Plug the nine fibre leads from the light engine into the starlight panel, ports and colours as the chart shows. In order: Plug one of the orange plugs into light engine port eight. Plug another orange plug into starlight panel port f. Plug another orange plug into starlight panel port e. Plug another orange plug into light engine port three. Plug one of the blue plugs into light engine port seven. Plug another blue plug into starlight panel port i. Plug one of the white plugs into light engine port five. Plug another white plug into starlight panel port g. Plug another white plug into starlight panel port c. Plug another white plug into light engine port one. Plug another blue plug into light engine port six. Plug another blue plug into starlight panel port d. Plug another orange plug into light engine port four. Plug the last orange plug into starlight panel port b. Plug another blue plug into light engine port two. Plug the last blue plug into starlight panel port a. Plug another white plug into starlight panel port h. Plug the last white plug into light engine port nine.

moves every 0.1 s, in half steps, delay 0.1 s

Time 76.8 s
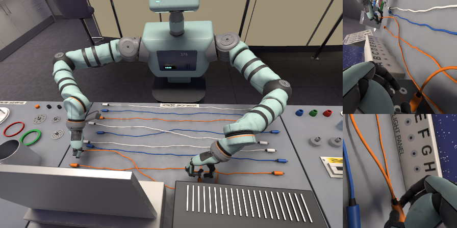C548 R396646335459590488528500404003t519527590i515547591m506538552e370598426 L514638304495590457600501490014t514479590i514442592m505463562e590606370

R517482490500480500500
R519482488500480500500
R519484488498478500500
R521484488498474500500t499511496
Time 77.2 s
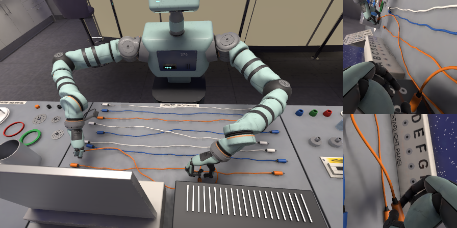C548 R400643332461590481543499410003t519527590i515547591m506538552e371597425 L514638304495590457600501490014t514479590i514442592m505463562e590606370

R523484486500474500500
R524484483500474500500
R524486483498472500500
R525490485498472500500
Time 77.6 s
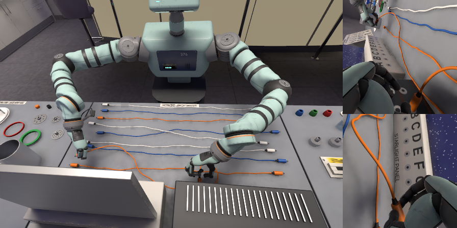C548 R405640327466590473561499421003t518527590i515548591m506538552e372598422 L514638304495590457600501490014t514479590i514442592m505463562e590606370

R527492485498472500500
R526494483498472500500
R529496485498472502500
R533498487498472502500
